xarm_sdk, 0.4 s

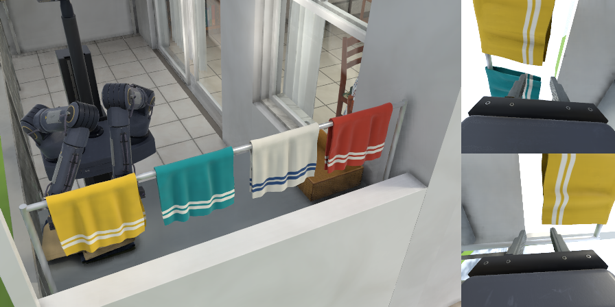R 644 -213 1034, 99 2 13, -13 8 99, 50. L 631 22 1055, 98 0 22, 22 -4 -97, 50. Base. Camera 1796 -185 2143, -72 34 -60, 43 90 0
right.set_servo_cartesian([644.3, -213.1, 1034.3, 82.8, 4.7, 90.4])
right.set_gripper_position(384)
left.set_servo_cartesian([631.4, 22.1, 1055.3, -77.3, -1.9, -90.7])
left.set_gripper_position(385)
base.move(0.0, 0.0, 0.0)

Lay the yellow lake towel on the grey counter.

right.set_servo_cartesian([655.5, -211.1, 1044.3, 71.6, 2.2, 90.5])
left.set_servo_cartesian([652.2, 14.3, 1058.3, -68.6, -0.5, -90.3])
base.move(-0.1, 0.0, 0.0)
